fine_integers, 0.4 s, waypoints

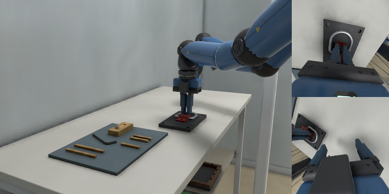R 585 -392 933, 21 42 -89, 63 -75 -20, 94. L 526 -206 881, 0 0 -100, -100 6 0, 12. Camera 240 760 1159, 42 -88 -22, -91 -42 0
58501,-39239,93337,-26154,-8871,-4802,9400,52604,-20592,88068,-21531,22838,-43,1189

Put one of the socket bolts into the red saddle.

58404,-39183,93341,-26213,-8759,-4832,9400,52413,-20587,88029,-21669,22730,69,2589
